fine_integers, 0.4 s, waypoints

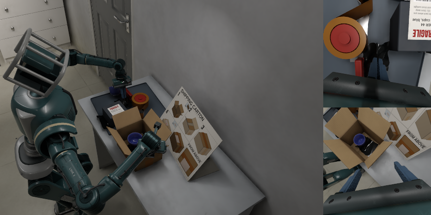R 416 -350 265, 22 42 -88, 89 -46 0, 94. L 485 243 70, 0 -26 -96, -100 3 -1, 3. Base. Camera 65 -1091 1327, 33 64 -70, 91 -41 5
41559,-34992,26453,-24167,-14627,-6035,9425,48510,24271,6987,20500,-21106,2819,326,0,0,0

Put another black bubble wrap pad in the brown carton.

41594,-34954,26425,-24167,-14630,-6024,9425,48240,24518,3472,20517,-21075,2664,2826,23,7,-1
